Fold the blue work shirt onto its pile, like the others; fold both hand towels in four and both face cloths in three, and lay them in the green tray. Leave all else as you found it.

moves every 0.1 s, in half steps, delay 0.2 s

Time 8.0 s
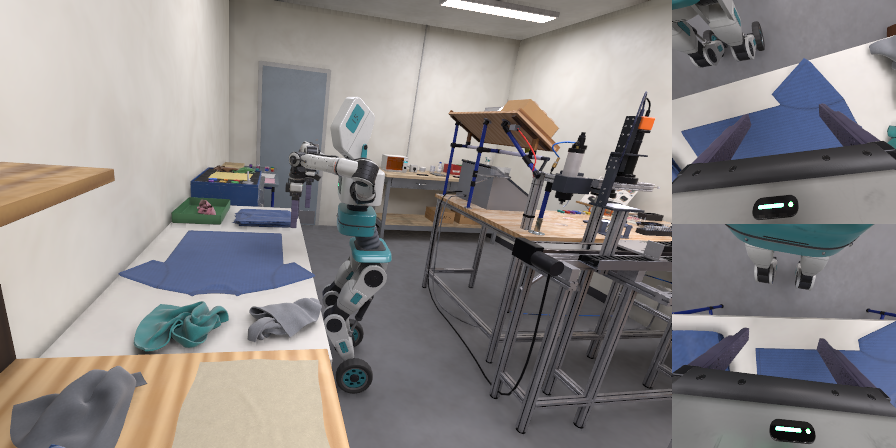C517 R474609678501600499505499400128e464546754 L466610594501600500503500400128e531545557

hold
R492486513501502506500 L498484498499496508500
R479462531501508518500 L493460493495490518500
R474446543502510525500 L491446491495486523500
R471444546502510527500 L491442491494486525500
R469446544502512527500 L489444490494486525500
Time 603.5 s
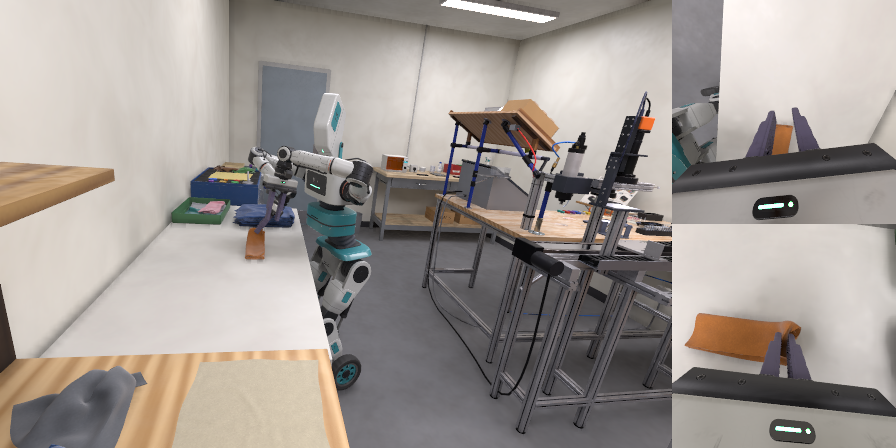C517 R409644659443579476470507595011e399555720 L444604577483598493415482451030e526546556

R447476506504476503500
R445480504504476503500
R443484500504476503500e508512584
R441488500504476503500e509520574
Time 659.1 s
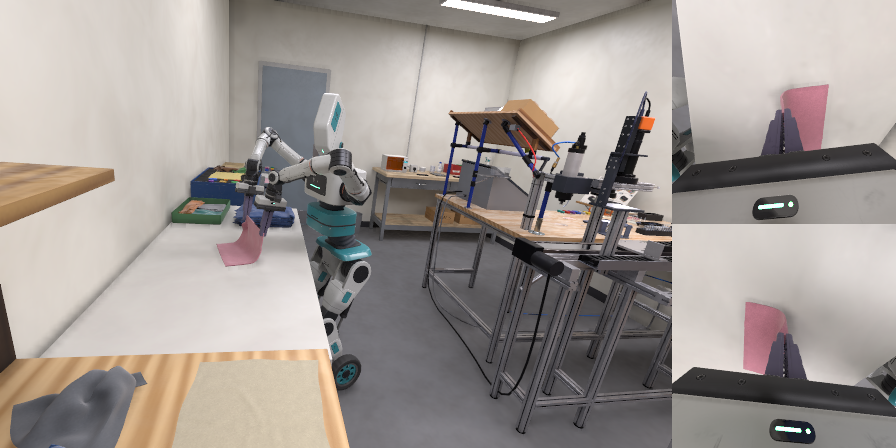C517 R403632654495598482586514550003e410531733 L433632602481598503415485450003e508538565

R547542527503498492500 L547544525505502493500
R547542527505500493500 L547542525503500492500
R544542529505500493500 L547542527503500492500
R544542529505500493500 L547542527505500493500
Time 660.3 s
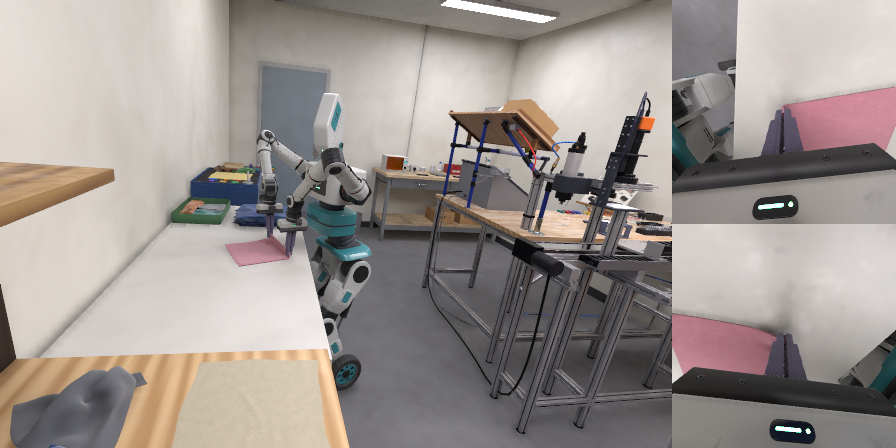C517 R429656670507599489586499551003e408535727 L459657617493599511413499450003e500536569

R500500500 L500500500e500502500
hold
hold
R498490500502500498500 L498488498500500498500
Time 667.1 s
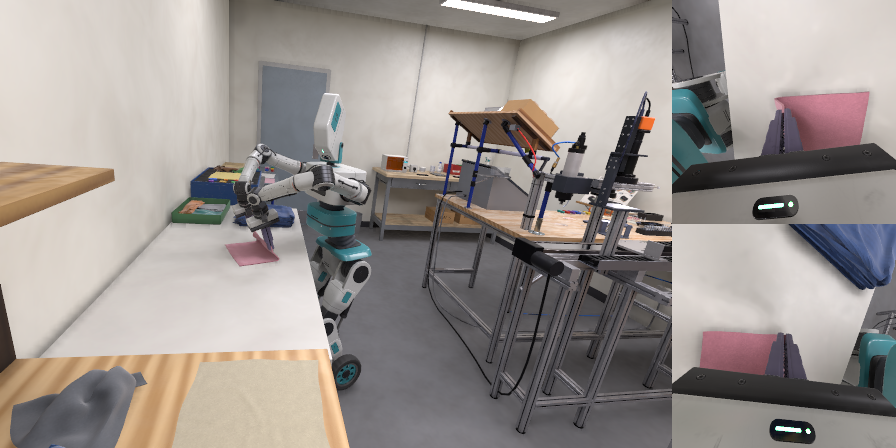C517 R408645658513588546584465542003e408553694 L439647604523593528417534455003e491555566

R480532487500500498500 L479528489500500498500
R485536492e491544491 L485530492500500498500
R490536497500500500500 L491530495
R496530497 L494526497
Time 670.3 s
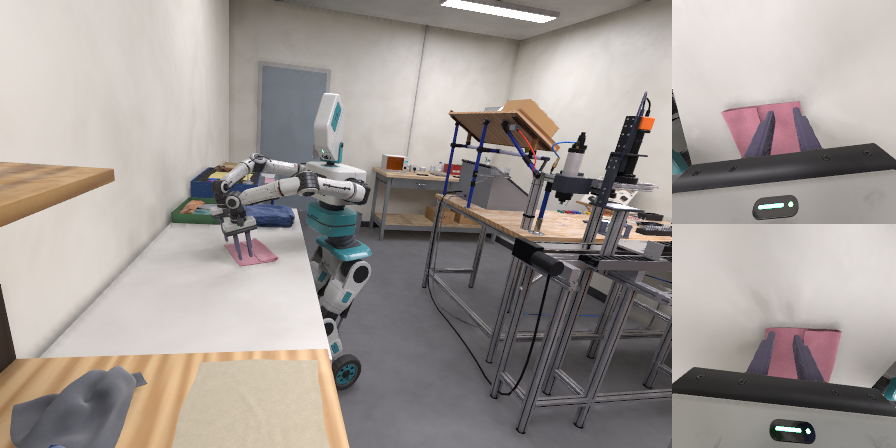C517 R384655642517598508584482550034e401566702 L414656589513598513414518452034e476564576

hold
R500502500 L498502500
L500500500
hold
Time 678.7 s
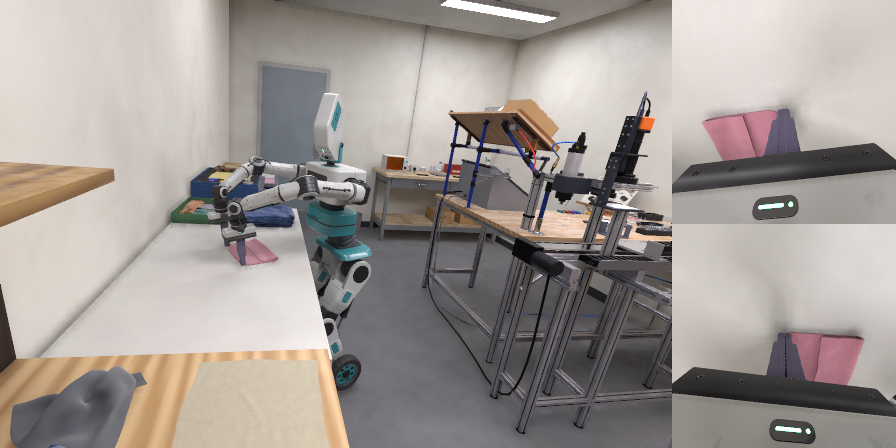C517 R382660640512599504585488552000e400566703 L413660588509599507414511451000e478564575

R500500500500500500500
hold
hold
R500500500500500500534 L500500500500500500534
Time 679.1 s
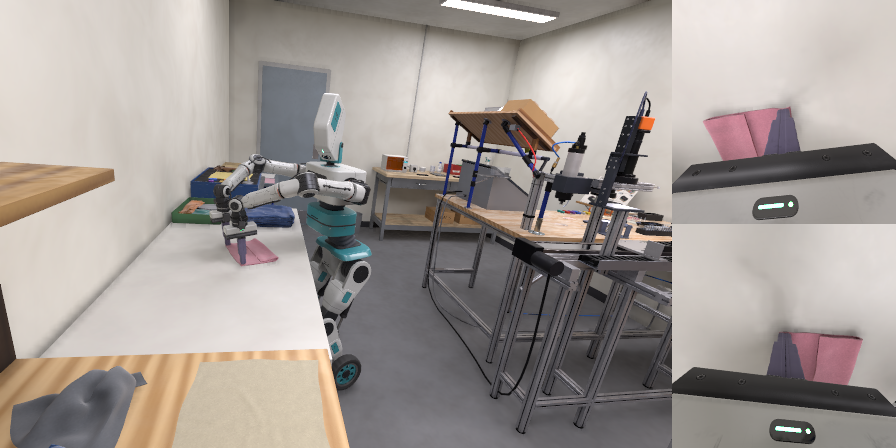C517 R383659640510599504585490552000e400566703 L413659588508600505413510451000e478564575

hold
hold
hold
hold
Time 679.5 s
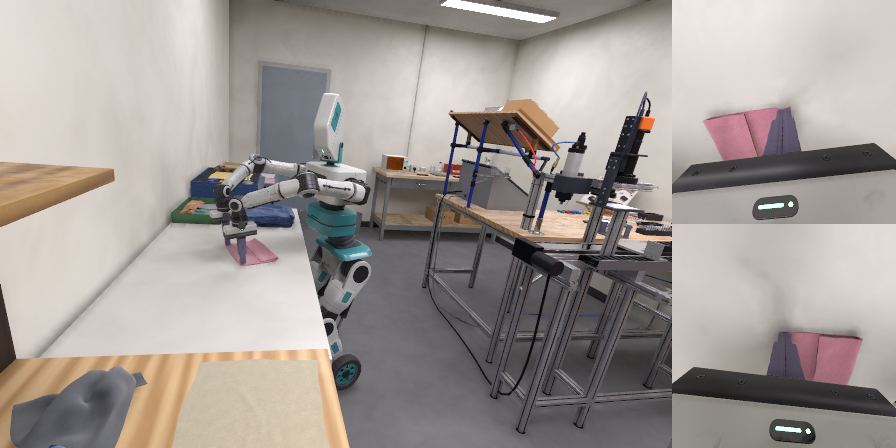C517 R383659640509599504585490552005e400566703 L413659588508600505413510451021e478564575

hold
hold
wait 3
R500502502499500506500 L502504500493498503500
R502504502498502512500 L502508500491498507500
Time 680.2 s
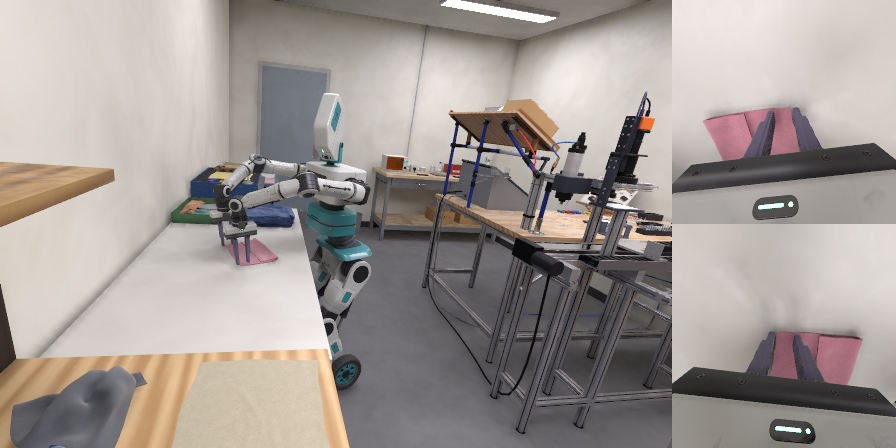C517 R383659640509599504585490552034e400566703 L413659588508600505413510451034e478564575

R502504502 L502504500495500507500
hold
hold
R500500500
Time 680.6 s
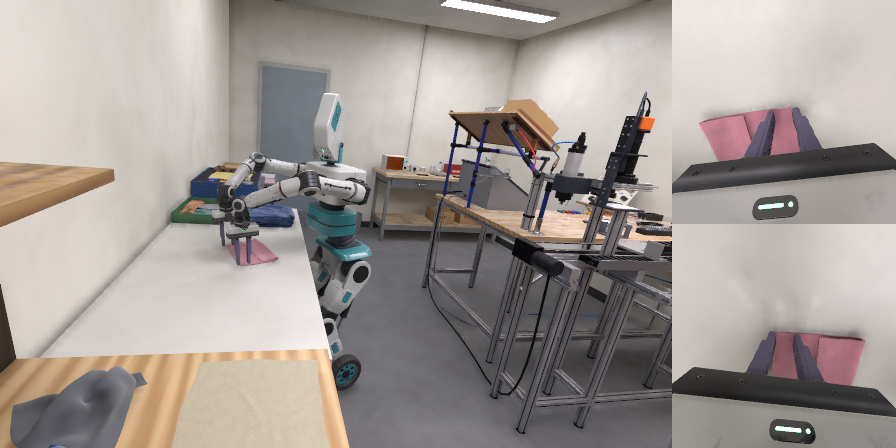C517 R383660641504600503586495551034e400564705 L414660588504600501413504450034e479562574

L500502500
R502502500 L500504500
R500506500 L500506500
R500508500 L500508500
R500508500 L500508500
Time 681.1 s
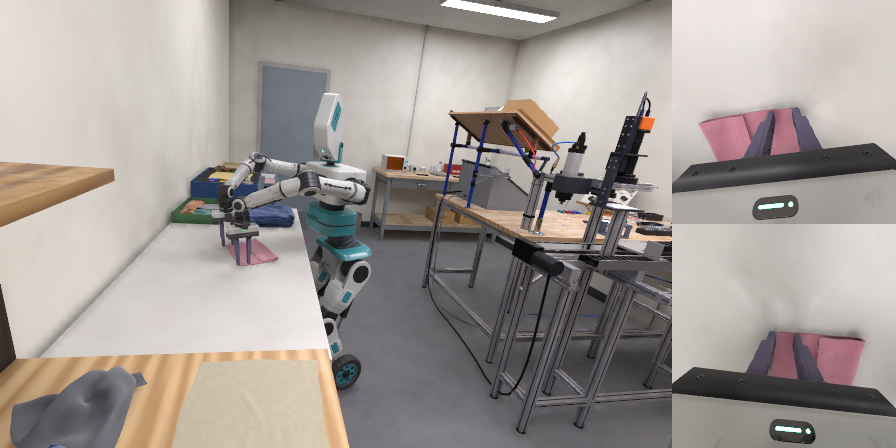C517 R383660641504600503586494551034e400564705 L414661588504600501413504450034e479562574

R500510500 L500510500
hold
hold
hold
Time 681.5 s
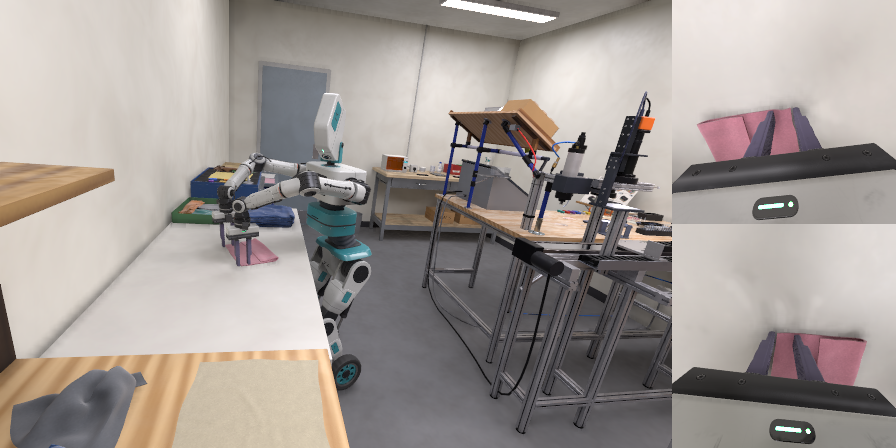C517 R383661641504600503586494551034e400564704 L414661588504600501413504450034e479563574

R500508500500500502500
hold
hold
R500510500500500500492 L502508500498500500492
hold
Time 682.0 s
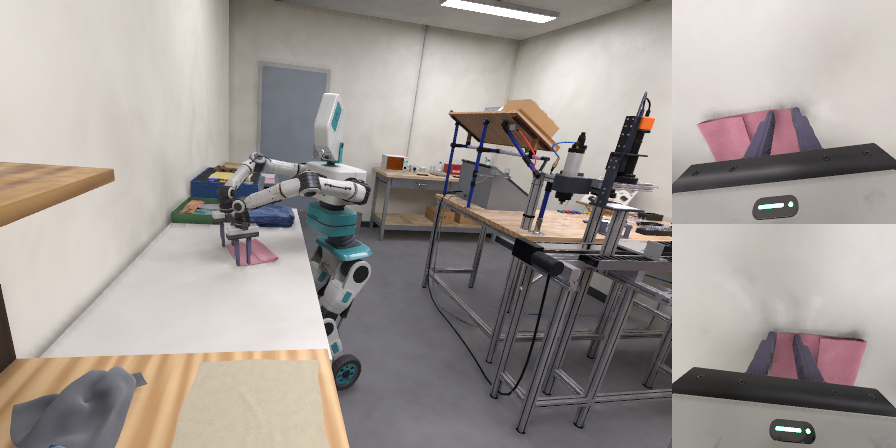C517 R383661641504600503586495551034e400564704 L414661588504600501413504450034e478563574

R500508500 L500510500
hold
hold
R498508500500500500492 L500508500500500500492
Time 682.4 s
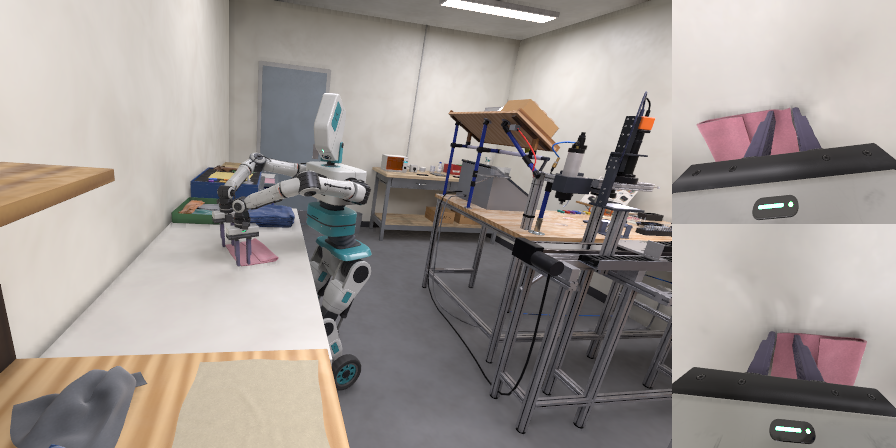C517 R383661641504600503586495551027e400564704 L414661588504600501413504450027e478562574

hold
R498510500500500500492 L498510498500500500492
hold
R498510500500500502495 L500510498500500500495
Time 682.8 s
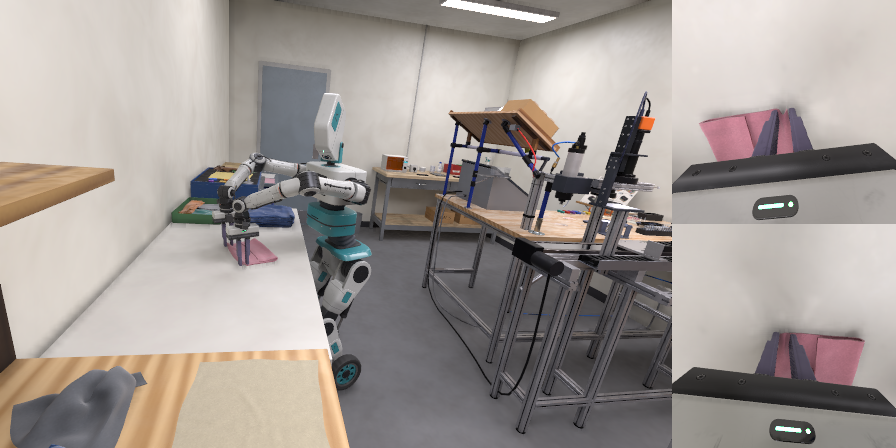C517 R383661641504600503586495551012e400564705 L414661588504600501414504450012e478562574

hold
R496510501500500500497 L500510498500500500497
hold
R496508501
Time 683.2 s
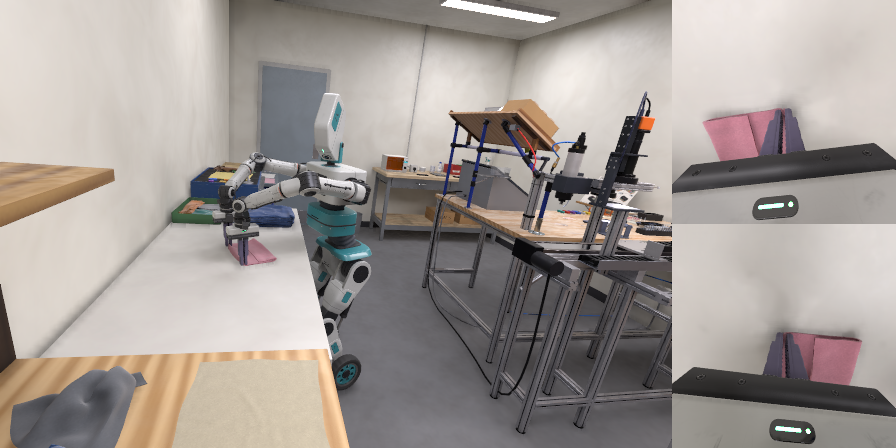C517 R383661641504600503586495551005e400564705 L414661588504600501414504450005e478562574

L500508498
hold
R498510502
L500510498
R498508502
hold
hold
R498510502
L500508498
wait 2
R500500502498500502500 L502498500500500502500
R502490502495500503500 L504486503499500506500
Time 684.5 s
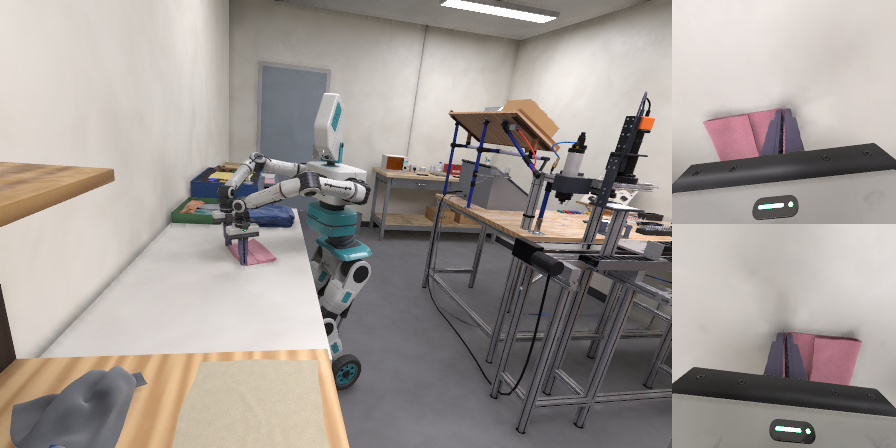C517 R383661641504600503586495551005e400564705 L414661588504600501413504450005e479562574

R507476505491500505500 L509474505499500510500
R513466508489498506500 L515464508498500512500
R515466510491500509500 L519464511498500514500
R519472511493500509500 L522470513496500514500
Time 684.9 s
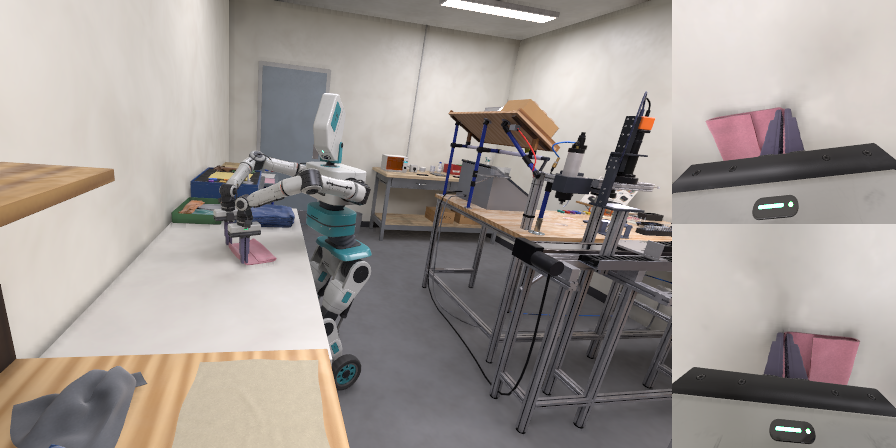C517 R384657641501600498586500551005e399559711 L415657589498600500413499450005e484556571

R521478511490500511500 L526474514496500512500
R522482515490500511500 L528478516496500514500
R526486516490500511500 L530484516494500513500
R528490516490500511500 L532490517494500513500e530478490
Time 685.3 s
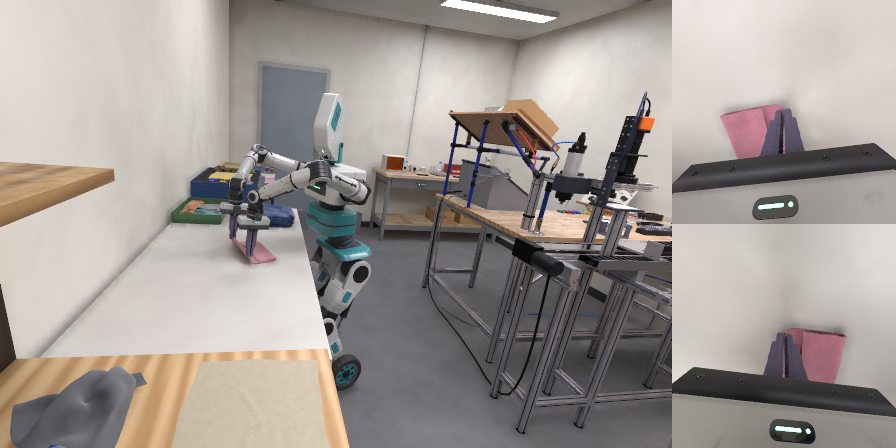C517 R388651644493599490585511551005e400551719 L420650592488599498414488450004e492548568

R528496518492500511500e504482527 L532496519494500513500e531494484
R526500516494500511500e498500526 L533502523494502511500e525512479
R521504511495500509500e493516523 L526508530497504508500e518558462
R513504508497500506500e489526521 L517508523497504504500e518606448
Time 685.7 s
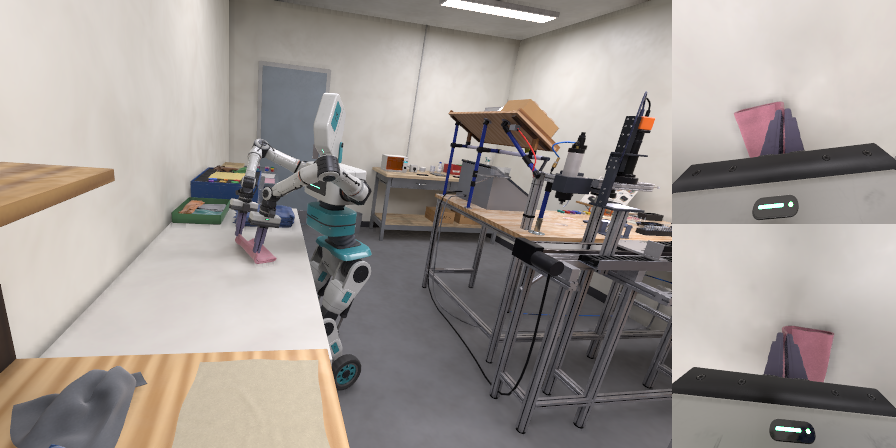C517 R395650648484597484584522550005e401547725 L427648596477597493416477451004e498546565

R514506502497500504500e485538520 L508502497497498506500e527622451
R530508490498494502500e474588523 L507500491497496506500e527604466
R530504490497492504500e471642534 L510502499497498506500e517582482
R498500512497502508500e483656546 L510506503495500505500e512574490
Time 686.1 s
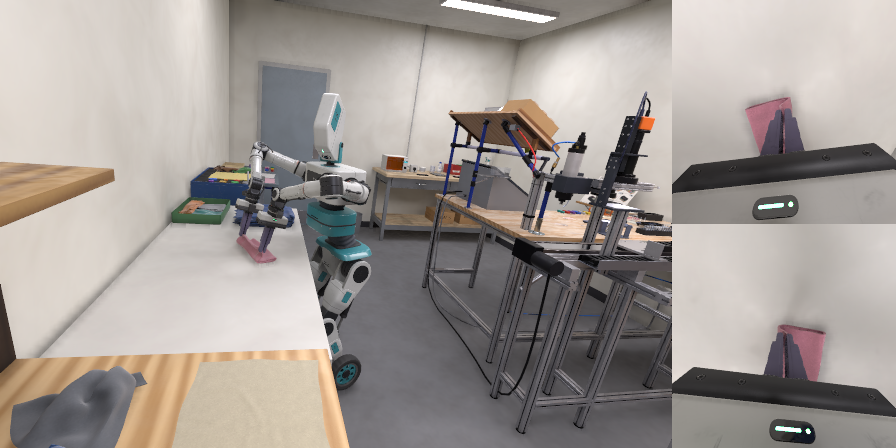C517 R398650649480596481582527550005e397559730 L431649599473596491417472452004e504569555

R488506525495508509500e498614544 L515512508495500507500e517600496
R507516521494506511500e508598529 L523520511492498511500e522620503
R520522513494502513500e516600518 L525528512492498513500e525610510
R518526513494500513500e520594515 L523530511494500511500e526590514
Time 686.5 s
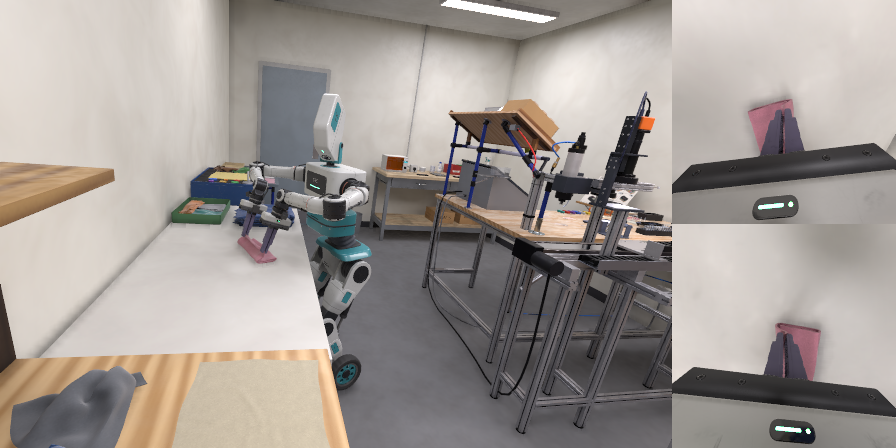C517 R400651651475594478581532548005e396586738 L434650601469594488418467453004e508590554

R513522508495500509500e518566513 L517524511495500507500e518562513
R509516505497502506500e513540508 L511518506495500505500e511538510
R506510503e506520503 L506512503e505518505
R504504501500500502500
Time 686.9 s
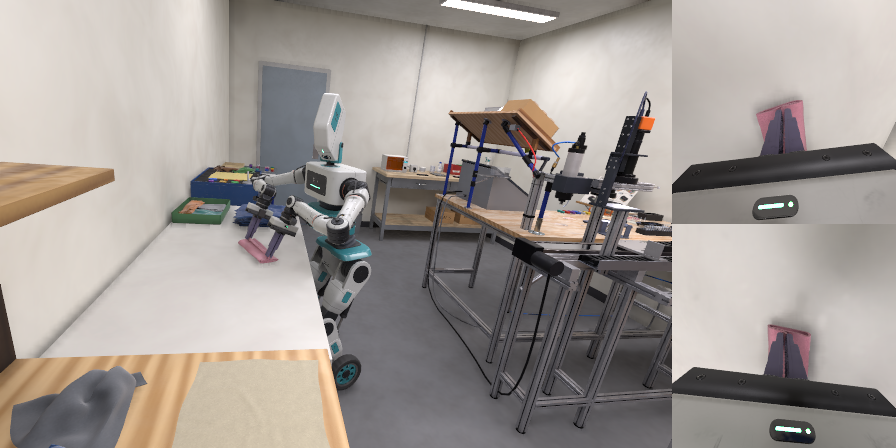C517 R404656653468591474579541546005e400601741 L438656603462591483421459454004e512604557

hold
hold
R510500503e505510505 L505496505502498500500e502512502
R519498509498500498500e507518507 L511494508e505516505
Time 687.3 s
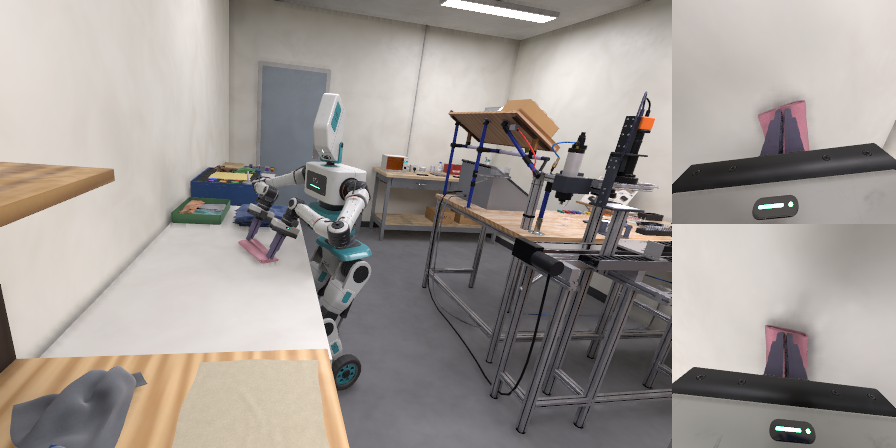C517 R404657653467591474579542546005e400602741 L438657603461591483422458454004e512605557

Re505514507 L509496507e504510503
R504500503 L504500503
hold
hold
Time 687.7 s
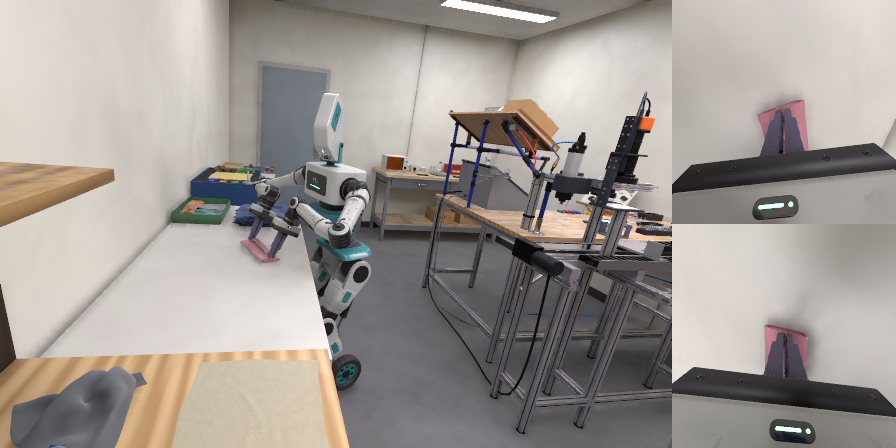C517 R407657655468591473579541545005e401605742 L440656604461591483422458453004e513607557

R500500500500498500532 L500500500500500500532
hold
hold
hold
